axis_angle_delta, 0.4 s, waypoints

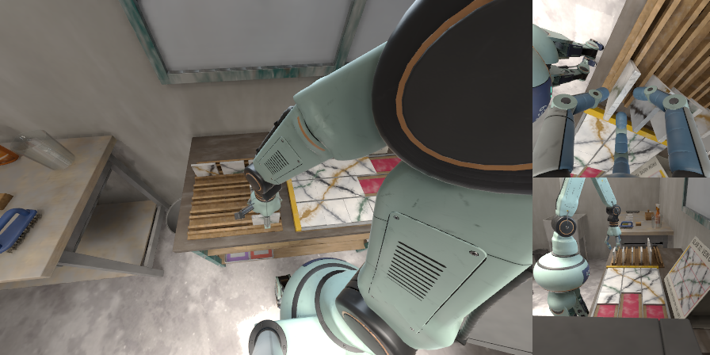R 264 183 122, 0 0 -100, 100 0 0, 41, tips 0 -29 146, 25 14 146, -25 14 146. Base. Head -6 57. Camera 37 203 710, 54 -5 -84, -10 -100 0

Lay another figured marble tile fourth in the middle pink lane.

position: -0.1 0.0 -1.9; rotation: -0.04 -1.00 0.00 0.5; gripper: 1.2; thumb: 0.0 1.4 0.0; index: -1.2 -0.6 0.0; middle: 1.2 -0.7 0.0
base: 0.0 0.0 0.0
head: 0.2 0.0
